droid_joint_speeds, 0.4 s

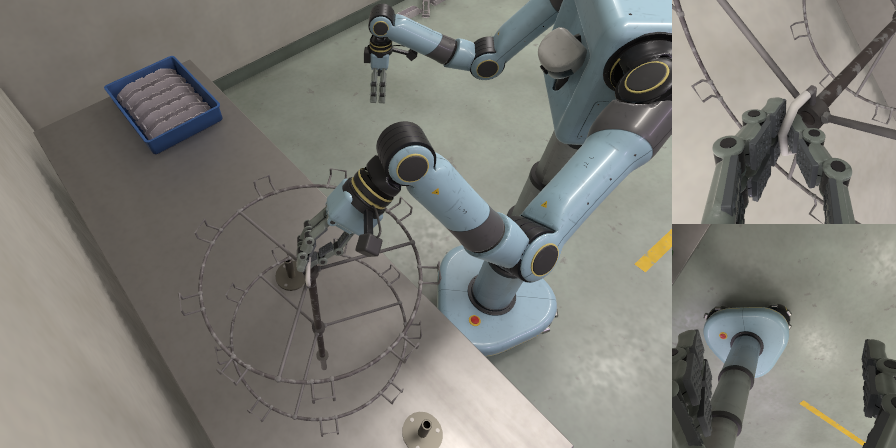R joints 29 0 86 0 -115 0, 517 -240 299, 0 0 -100, 0 -100 0, 104. L joints 50 45 92 23 -100 -95, 584 585 641, 60 37 -71, -77 4 -64, 0. Torso joints 705. Camera 465 938 1268, 10 -56 -82, -99 -12 -4

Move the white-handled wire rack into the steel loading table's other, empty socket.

[0.00, 0.00, 0.00, 0.00, 0.00, 0.00, 0.00, -0.50, 0.73, 0.39, 0.40, -0.07, 0.84, 1.00, 0.000]
